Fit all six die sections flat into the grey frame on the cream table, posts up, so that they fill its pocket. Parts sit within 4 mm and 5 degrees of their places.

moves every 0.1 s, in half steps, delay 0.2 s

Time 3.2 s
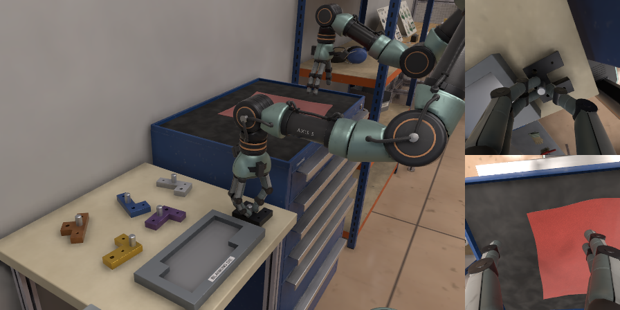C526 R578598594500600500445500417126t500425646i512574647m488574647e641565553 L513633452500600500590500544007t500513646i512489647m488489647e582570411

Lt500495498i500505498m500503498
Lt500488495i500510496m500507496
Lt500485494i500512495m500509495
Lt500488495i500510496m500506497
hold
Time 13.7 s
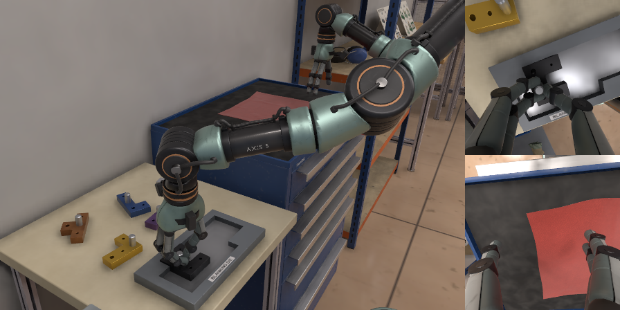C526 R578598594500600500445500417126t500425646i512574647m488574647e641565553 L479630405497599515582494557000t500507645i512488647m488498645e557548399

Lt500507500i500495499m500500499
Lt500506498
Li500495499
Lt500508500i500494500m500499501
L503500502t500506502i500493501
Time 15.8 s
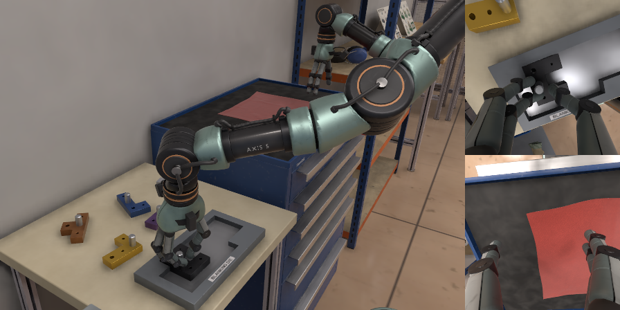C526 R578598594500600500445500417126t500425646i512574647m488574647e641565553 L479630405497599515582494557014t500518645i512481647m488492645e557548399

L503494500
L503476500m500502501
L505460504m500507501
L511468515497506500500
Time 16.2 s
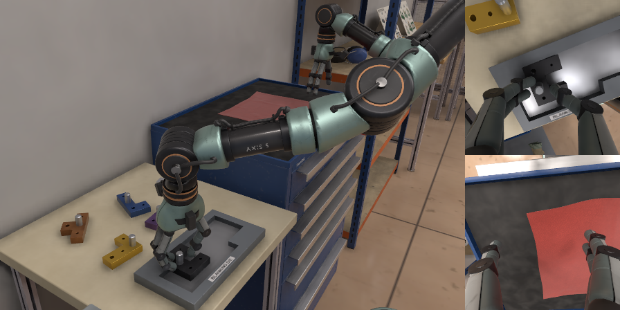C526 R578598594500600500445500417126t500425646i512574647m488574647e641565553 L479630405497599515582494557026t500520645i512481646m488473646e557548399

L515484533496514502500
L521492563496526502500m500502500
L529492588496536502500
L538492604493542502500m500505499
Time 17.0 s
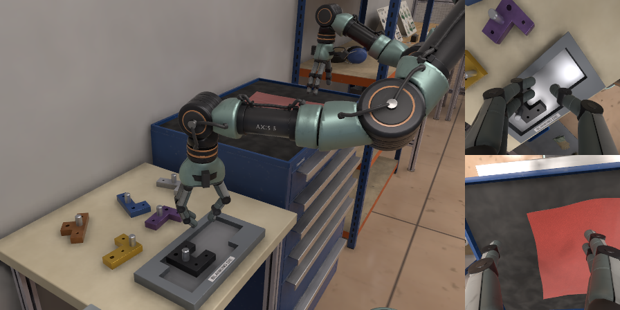C526 R578598594500600500445500417126t500425646i512574647m488574647e641565553 L488623431498600508598500522022t500520645i512481646m488481647e564555401

L535490605493544500500
L535490605494544498500
L532490595494540498500
L526492573496532499500
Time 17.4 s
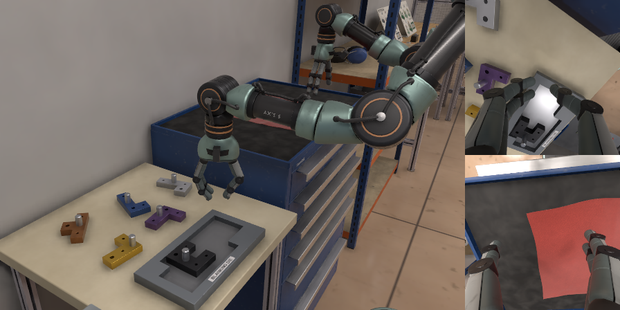C526 R578598594500600500445500417126t500425646i512574647m488574647e641565553 L495622453499600503599501488022t500520645i512481646m488481647e567563415

L517494545497520500500
L509498519
L505498504500502500500
hold
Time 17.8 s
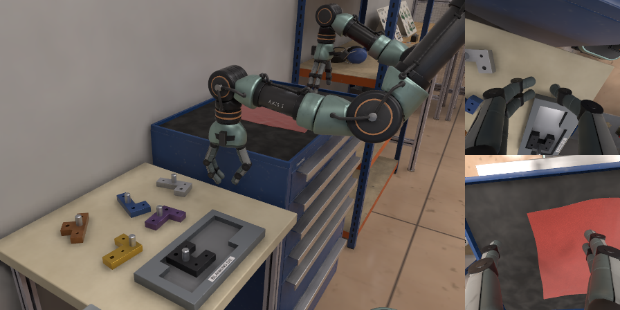C526 R578598594500600500445500417126t500425646i512574647m488574647e641565553 L499621467500600500595500468022t500520645i512481646m488481647e570566429

L501498498
hold
B502506498
B505517495
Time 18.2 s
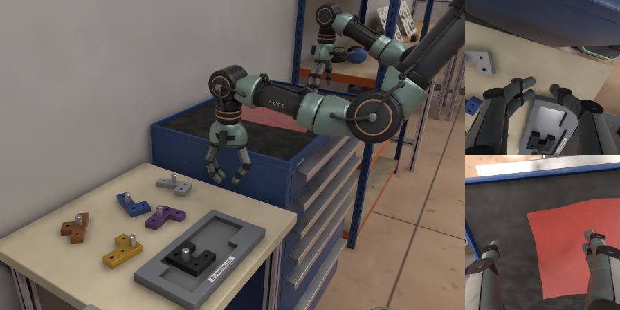C526 R578598594500600500445500417126t500425646i512574647m488574647e641565553 L499621467500600500595500468022t500520645i512481646m488481647e570566429

B509529491
B512539487
B515549484
B517557482
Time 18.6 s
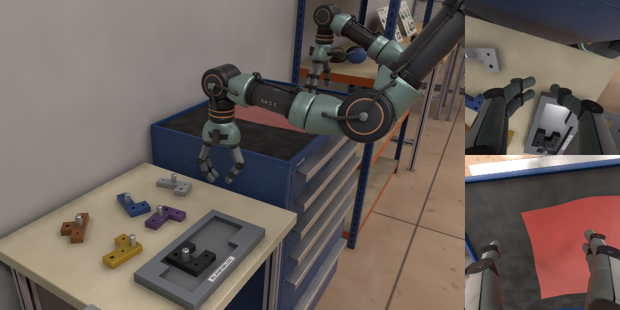C526 R575598591500600500443500418126t500425646i512574647m488574647e637565549 L494620466500600500594500466022t500520645i512481646m488481647e564566427

B519560481
B520563480
B520562480
B518558481
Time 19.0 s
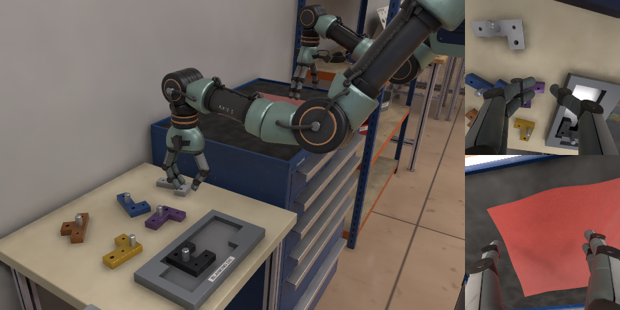C526 R561598579500600500439500421126t500425646i512574647m488574647e622565535 L473621458500600500592500461022t500520645i512481646m488481647e543566416

B516553483
B515547485
B512537488
B508527491
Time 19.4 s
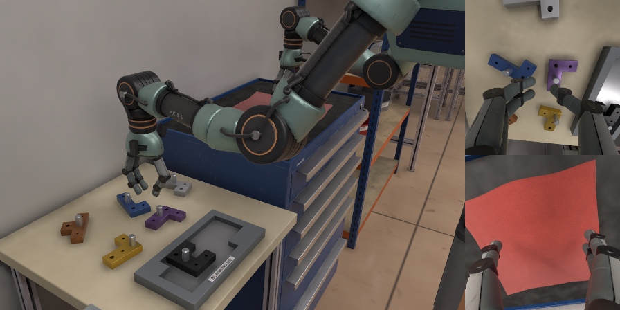C526 R546598567501600500435500424126t500425646i512574647m488574647e605565520 L452621452500600500590500456022t500520645i512481646m488481647e520566406

B504515495
hold
hold
hold
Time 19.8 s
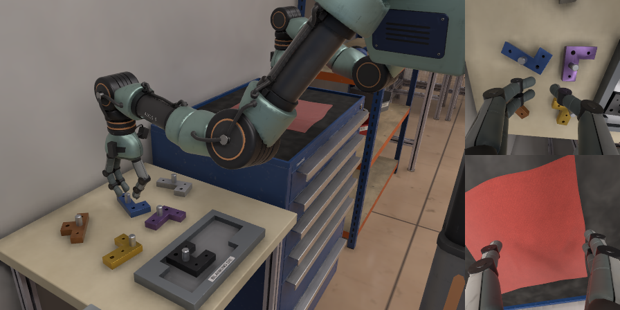C526 R540598563501600500433501426126t500425646i512574647m488574647e597565513 L443621450501600500589500454022t500520645i512481646m488481647e508566402

hold
hold
hold
hold
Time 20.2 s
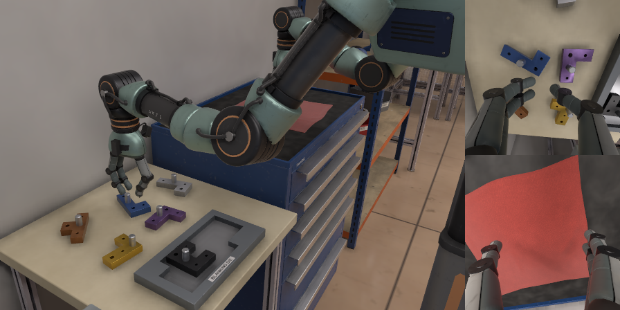C526 R542598564500600500433500426126t500425646i512574647m488574647e597565513 L445620451500600500589500454022t500520645i512481646m488481647e508566402

hold
hold
hold
L508498513500506500500
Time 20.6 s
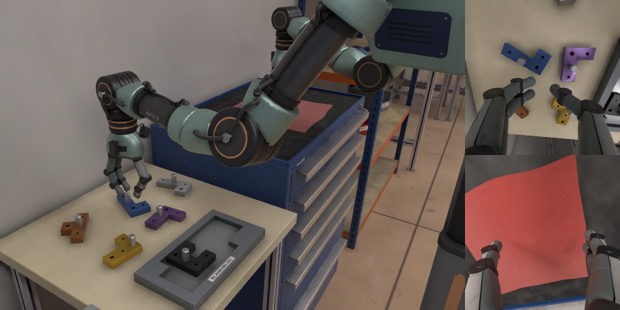C526 R541598564500600500433500426126t500425646i512574647m488574647e597565513 L444621450500600500589500454022t500520645i512481646m488481647e508566402

L518500530500512500500
L532500558500522500500
L545502580500532500500
L552502595499536502500
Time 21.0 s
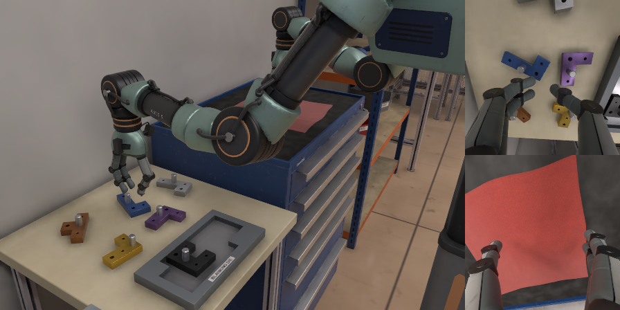C526 R541598564500600500433500426126t500425646i512574647m488574647e597565513 L446621455500600500586500449022t500520645i512481646m488481647e509566405

L554500599499538502500
L554502596500538500500
L548502587500536500500
L536506566502526501500
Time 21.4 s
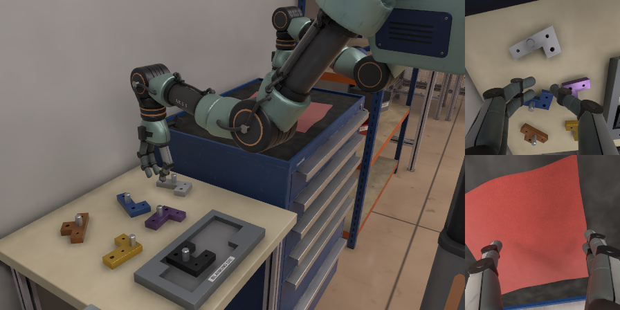C526 R541598564500600500433500426126t500425646i512574647m488574647e597565513 L457622475500600500569500428022t500520645i512481646m488481647e516567420

L523510539502516501500
L513508517
L503500502500502500500
hold
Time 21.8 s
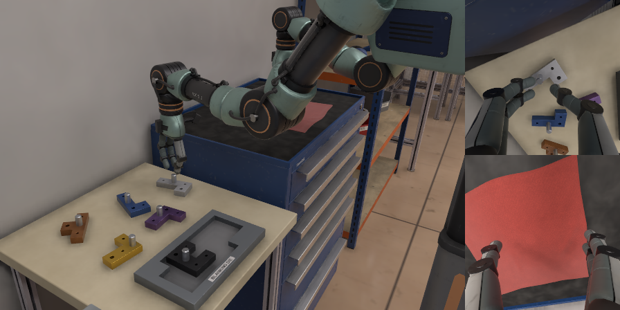C526 R541598564500600500433500426126t500425646i512574647m488574647e597565513 L464624488500600500555500417022t500520645i512481646m488481647e521564431

L501498498
hold
hold
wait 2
L499498494
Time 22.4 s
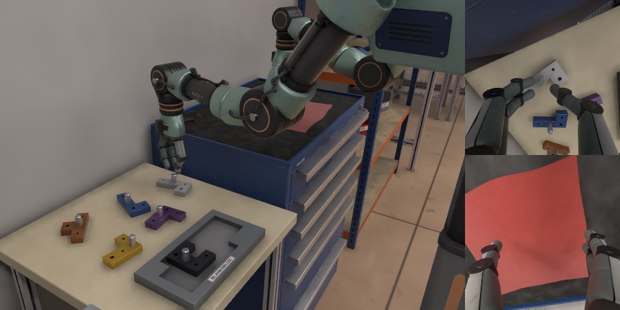C526 R541598564500600500433500426126t500425646i512574647m488574647e597565513 L464624488500600500555500417022t500520645i512481646m488481647e521564431

hold
hold
hold
L506492482500490500500
L510488463500474500500
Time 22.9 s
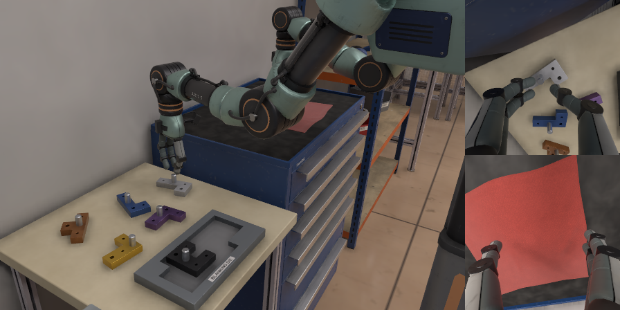C526 R541598564500600500433500426126t500425646i512574647m488574647e597565513 L464624487500600500555500417022t500520645i512481646m488481647e521564431

L516490430502452501500
L522494405502436501500
L526498390500426500500
L527498386500420497500
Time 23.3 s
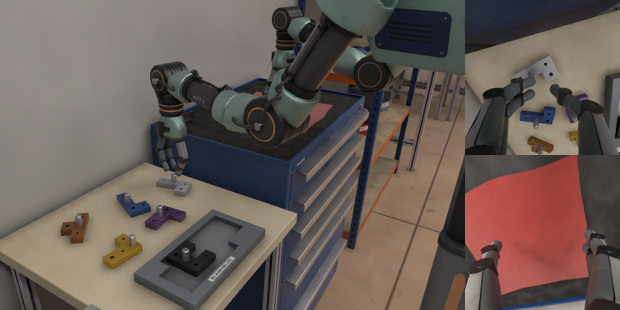C526 R541598564500600500433500426126t500425646i512574647m488574647e597565513 L465622480500600500570500429022t500520645i512481646m488481647e524568425

L525498384501418498500
L524498386500418500500
L528498384498416499500
L527498386500418497500
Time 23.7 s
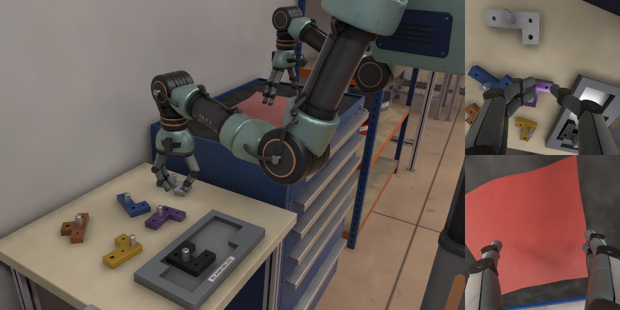C526 R541598564500600500433500426126t500425646i512574647m488574647e597565513 L470622456500600501598501478022t500520645i512481646m488481647e529575402

L527498386501420498500
L525498384500418500500
L525498387500420500500
L524498399500428500500
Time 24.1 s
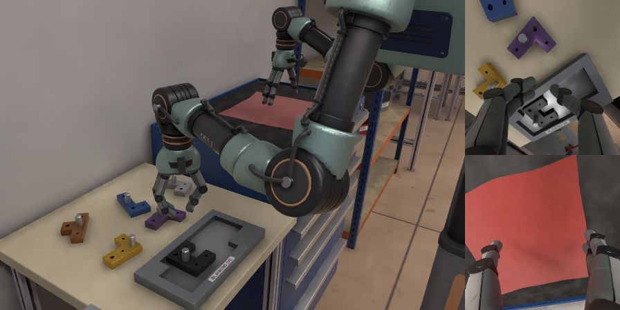C526 R541598564500600500433500426126t500425646i512574647m488574647e597565513 L475622431500600500593500537022t500520645i512481646m488481647e529571372

L520496425501444498500
L513496452501462498500
L507498478500482500500
hold
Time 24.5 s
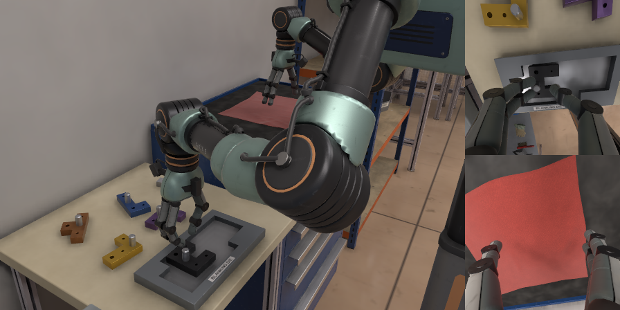C526 R541598564500600500433500426126t500425646i512574647m488574647e597565513 L480622410500600500562500578022t500520645i512481646m488481647e523552344

hold
hold
hold
L503518500t500496500i500503500m500504500
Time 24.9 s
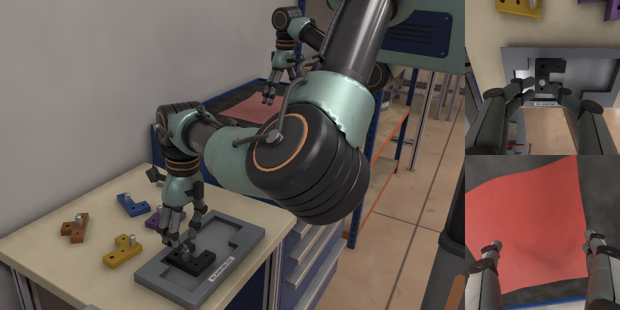C526 R541598564500600500433500426126t500425646i512574647m488574647e597565514 L480622407500600500556500583022t500520645i512481646m488481647e521548340

L503538500498498499500t500495500i500504500m500505500
L504540501m500505500
L503528502t500495500i500504500m500505500
L503516500t500495500i500504500m500505500
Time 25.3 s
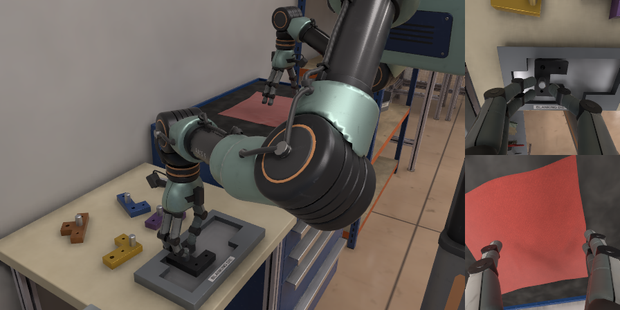C526 R541598564500600500433500426126t500425646i512574647m488574647e597565513 L480626407500600500555500583017t500518645i512483646m488483647e524552343

Li500504500m500505500
Lt500495500i500504500m500505500
Lt500501500i500504500m500505500
Li500504501m500506500
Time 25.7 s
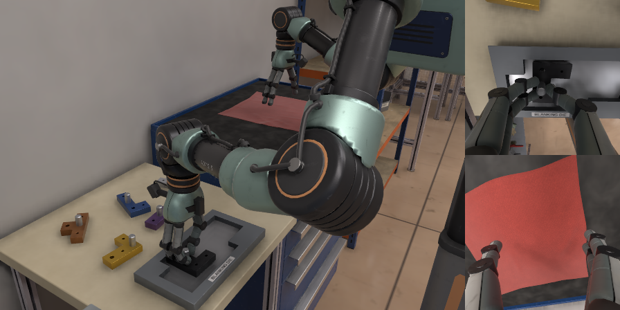C526 R541598564500600500433500426126t500425646i512574647m488574647e597565513 L480630407501600500555500584008t500513646i512487646m488489647e527556345

Lt500495498i500502499m500503499
Lt500487495i500505497m500506497
Lt500481492i500509495m500509495
Lt500485493
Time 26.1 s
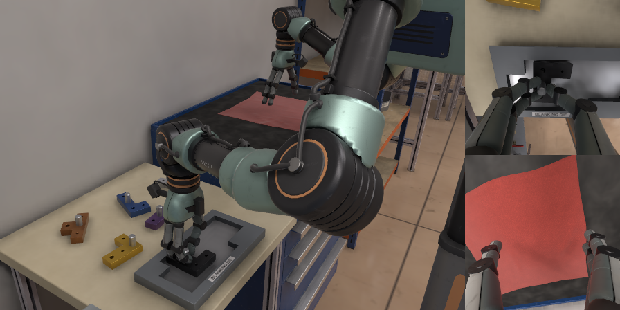C526 R541598564500600500433500426126t500425646i512574647m488574647e597565513 L480630407500600500555500583005t500514646i512490647m488493647e527556345

L503494500i500511495
L503486500t500487494i500512495
L502474501t500486494i500513495
L502448501t500485493i500515494m500506497
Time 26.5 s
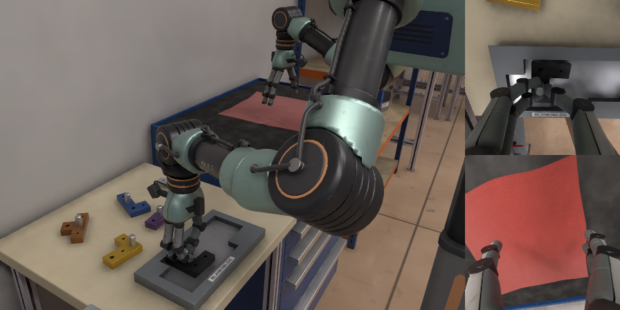C526 R541598564500600500433500426126t500425646i512574647m488574647e597565513 L480630407500600500555500584000t500509645i512489646m488495645e527556345

L503426500
L503432500i500516493
L504454501m500505498
L504476501
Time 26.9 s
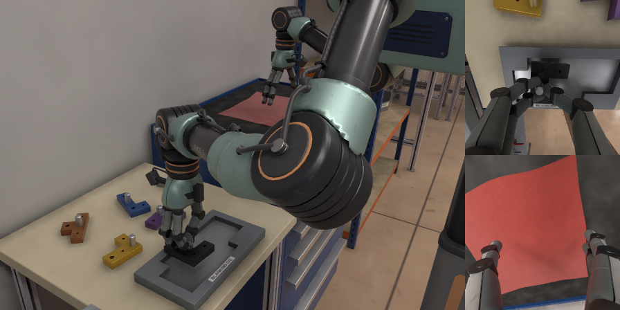C526 R541598564500600500433500426126t500425646i512574647m488574647e597565513 L480621407500600500555500584000t500508645i512489647m488497644e521548340

hold
Lt500485492i500517492
hold
Lm500504499
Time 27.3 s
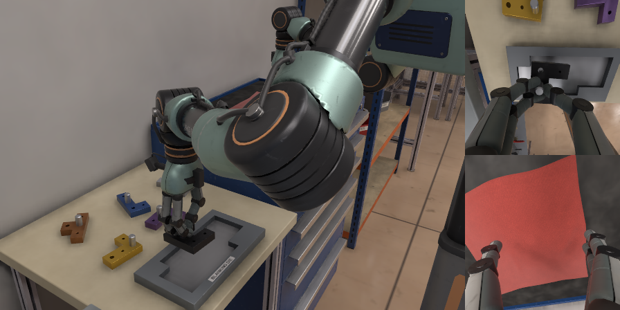C526 R541598564500600500433500426126t500425646i512574647m488574647e597565513 L480616407500600500555500584000t500508645i512489647m488498644e516542338

hold
hold
hold
L504494501
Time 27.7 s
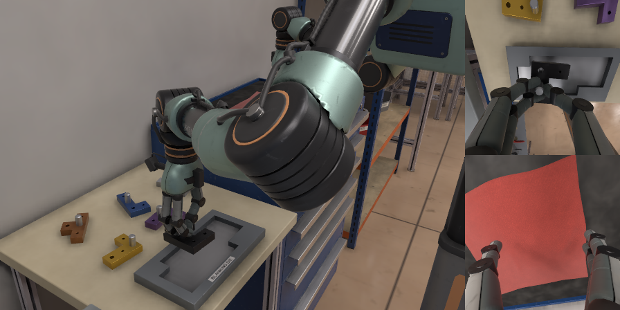C526 R541598564500600500433500426126t500425646i512574647m488574647e597565513 L480616407500600500555500584000t500508645i512489647m488498645e516542338

L505494504
hold
hold
Li500518492m500503499
hold
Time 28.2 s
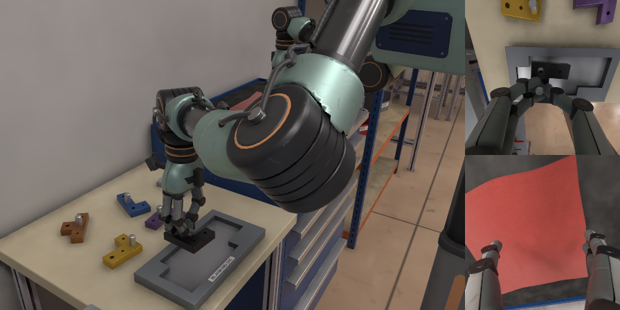C526 R541598564500600500433500426126t500425646i512574647m488574647e597565513 L480616408500600500555500584000t500508645i512489647m488498645e516542338

L504498498502498501500
L502504494503496502500
L499512492505492504500
L495518489508490503500
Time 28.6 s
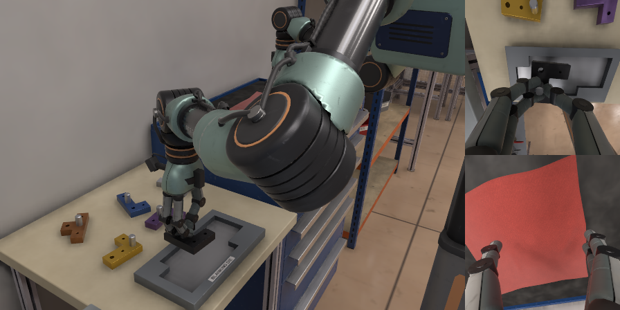C526 R541598564500600500433500426126t500425646i512574647m488574647e597565513 L480616407500600500554500584000t500508645i512489647m488498645e516542338

L497522490506490502500
L501526496
L503522500
hold
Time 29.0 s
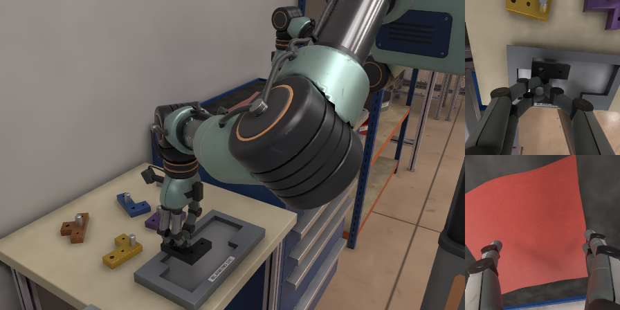C526 R541598564500600500433500426126t500425646i512574647m488574647e597565513 L479621406498600504549497587000t500508645i512489647m488497645e517540336

L503496500
L503494500i500518491m500502499
hold
hold
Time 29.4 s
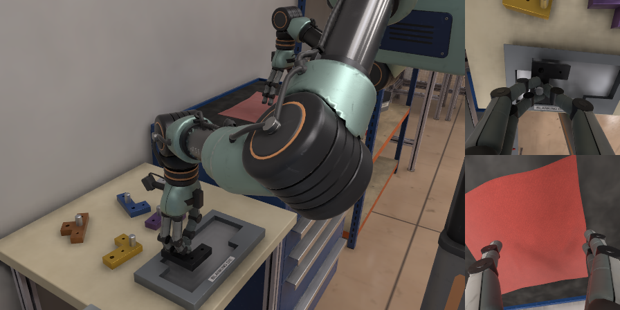C526 R541598564500600500433500426126t500425646i512574647m488574647e597565513 L479624405498600504549497587000t500508645i512489646m488498645e520544337

L502498501499498502500i500513495m500508496
L502502501499496502500
L503506500
L504506501
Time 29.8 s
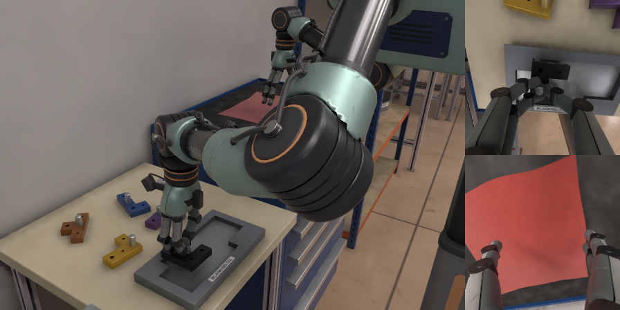C526 R541598564500600500433500426126t500425646i512574647m488574647e597565513 L479625405498600504548498588000t500508645i512489647m488499644e521545338

L503506500
L503508500
L502508501
L500506500
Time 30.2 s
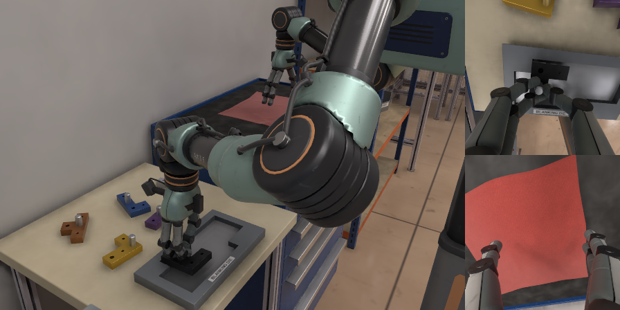C526 R541598564500600500433500426126t500425646i512574647m488574647e597565513 L479627405498600504547498588000t500508645i512488647m488500644e523547339

L500504500
L500504500
hold
L503498500
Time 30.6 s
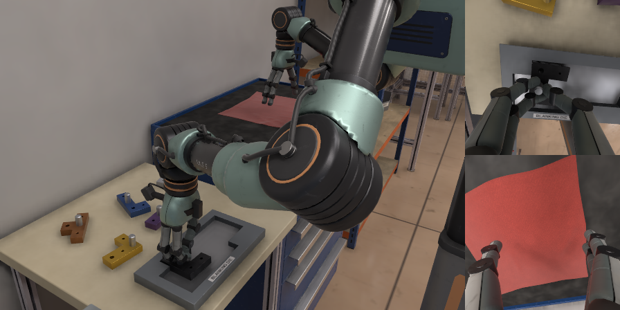C526 R541598564500600500433500426126t500425646i512574647m488574647e597565513 L478630405498600504547498588000t500507645i512488647m488501644e525550341

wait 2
Lt500503499i500494500m500501500
Lt500506499i500495499m500501500
Lt500506498i500495499m500501500
Lt500508500i500495499m500500499
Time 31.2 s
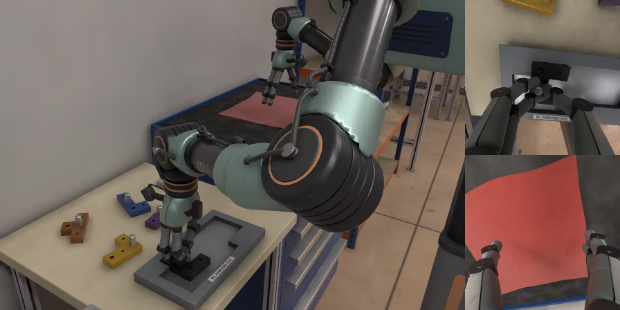C526 R541598564500600500433500426126t500425646i512574647m488574647e597565513 L478630406497600504547498588000t500508644i512488647m488501644e525551341

Lt500506501i500493500
L502500501t500503502i500496501m500499500
Li500499501
Lm500500501
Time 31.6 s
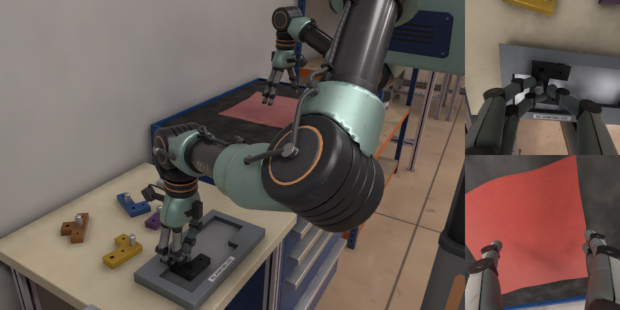C526 R541598564500600500433500426126t500425646i512574647m488574647e597565513 L479630405498600504547498588008t500516644i512481646m488501643e525551341

hold
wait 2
Lt500504501i500501500m500476503
Lm500473503
Lm500473502
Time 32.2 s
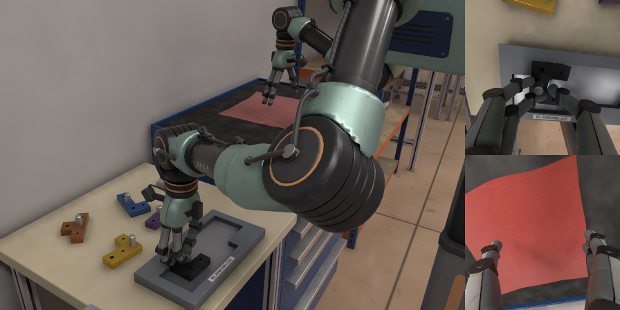C526 R541598564500600500433500426126t500425646i512574647m488574647e597565513 L479630405498600504547498588010t500517645i512480647m488501644e525551341

Lt500501500m500486500
L503484500m500495500
L503458500m500503500
L501452508500506500500m500507500
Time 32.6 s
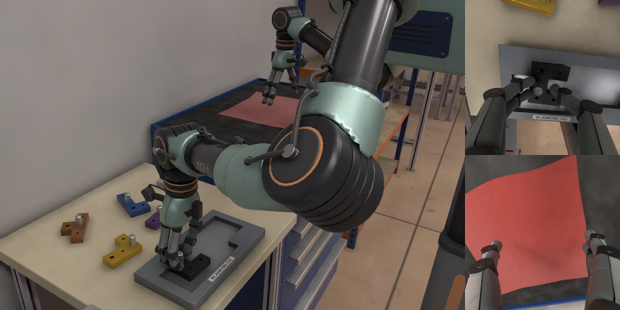C526 R541598564500600500433500426126t500425646i512574647m488574647e597565513 L478630406498600504547498588026t500521646i512480647m488474646e525551341

L498468523500518500500
L492486549499536502500
L485494578496556502500m500502500
L483496601496570502500
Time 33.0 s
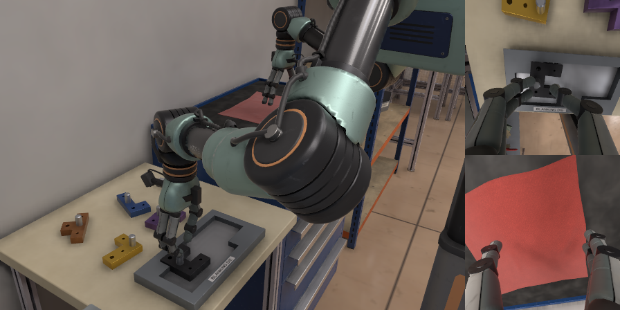C526 R541598564500600500433500426126t500425646i512574647m488574647e597565513 L478623408498600504552498585024t500520646i512480647m488478646e521547340

L482498616496580502500
L481498617496584502500
L481496617496588502500
L481496615497586500500
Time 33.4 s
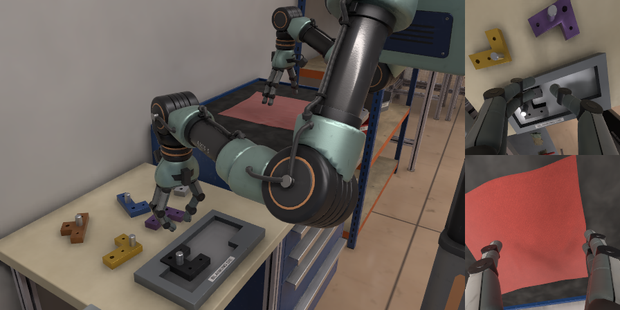C526 R541598564500600500433500426126t500425646i512574647m488574647e597565513 L474623427498600503586500551023t500520646i512481647m488480646e528569366

L479498616497586500500
L478498615499586502500
L479498616499588502500
L479496616499586502500
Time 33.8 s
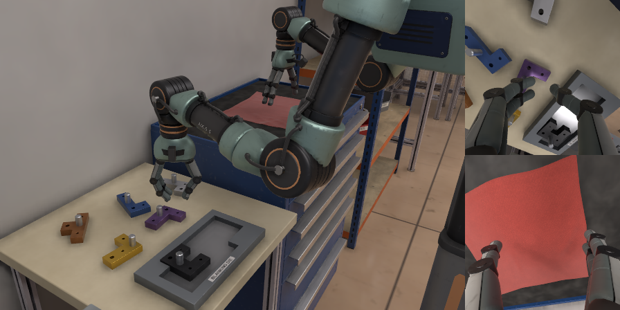C526 R541598564500600500433500426126t500425646i512574647m488574647e597565513 L470622453500600501600500490023t500520646i512481647m488480646e528575399

L481496610499582502500
L483500591499570502500
L489506566500552500500
L494506535502530501500
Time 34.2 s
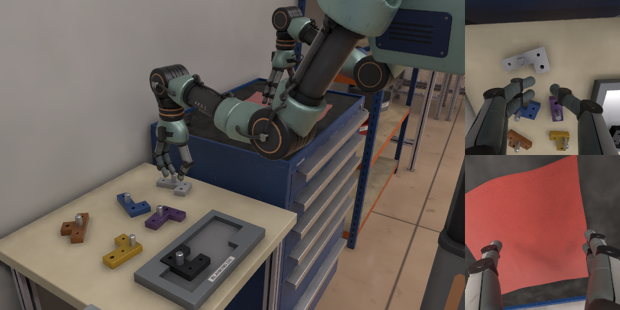C526 R541598564500600500433500426126t500425646i512574647m488574647e597565513 L465622478500600500575500434023t500520646i512481647m488480646e524569423

L499502512502512501500
hold
hold
L501498498
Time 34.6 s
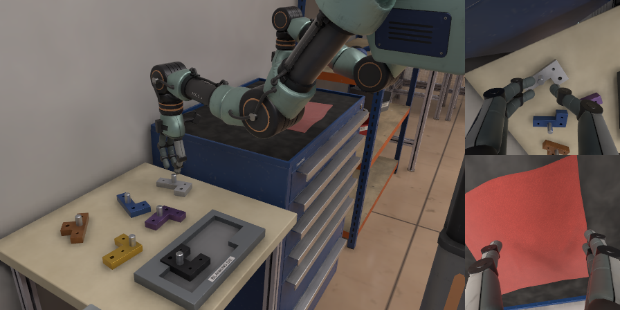C526 R541598564500600500433500426126t500425646i512574647m488574647e597565513 L464624488500600500555500417023t500520646i512481647m488480646e521564431

hold
hold
hold
hold
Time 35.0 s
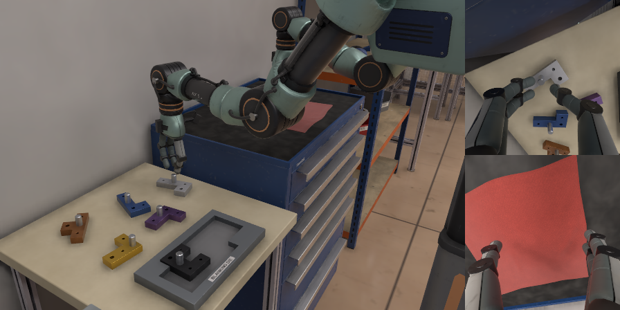C526 R541598564500600500433500426126t500425646i512574647m488574647e597565513 L464624488500600500555500417023t500520646i512481647m488480646e521564431

L501498496
L499498494
hold
hold
hold
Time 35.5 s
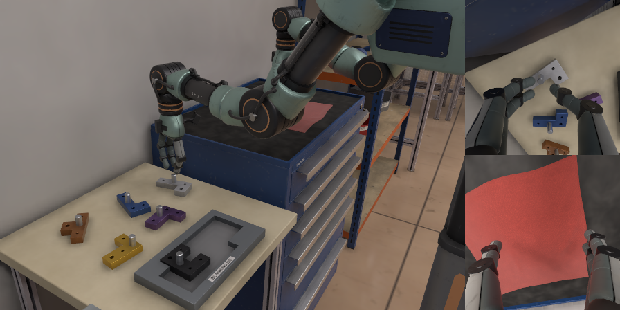C526 R541598564500600500433500426126t500425646i512574647m488574647e597565513 L463624487500600500556500417023t500520646i512481647m488480646e521564431

L501520498t500495500i500506500m500505500
L501540498
L501542498t500494500i500506500
L501528498t500494500i500506500m500505500
L501514498t500495500i500506500m500505500
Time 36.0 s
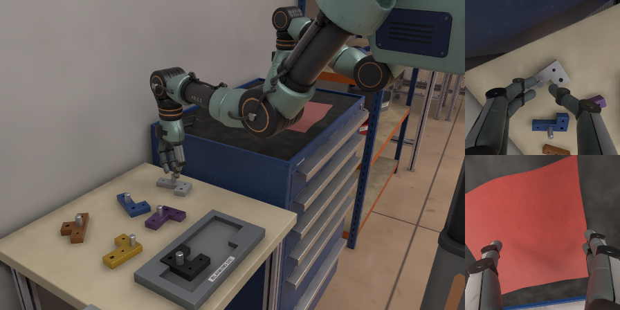C526 R541598564500600500433500426126t500425646i512574647m488574647e597565513 L463628487500600500556500417016t500517646i512484647m488483646e520564431

Lt500495500i500501499m500505500
Lt500499500i500500499m500505500
Lm500505500
Lm500505500
